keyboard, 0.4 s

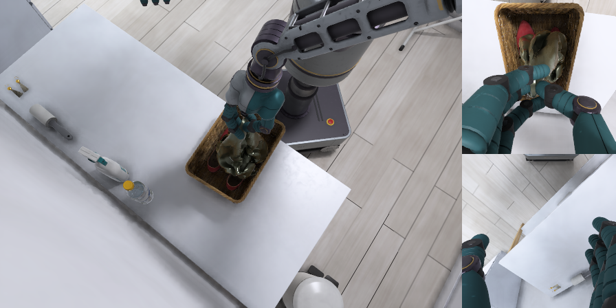R -258 748 894, 0 100 0, 13 0 -99, 202, tips 0 -119 232, 37 116 235, 0 116 235, -37 116 235. L 55 850 369, -11 99 -9, 85 5 -52, 0, tips 0 6 228, 37 8 229, 0 -21 237, -37 5 229. Camera 1940, 1 95 31, 100 -1 0

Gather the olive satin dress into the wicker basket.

L> d10 f81 w23 i1 l2
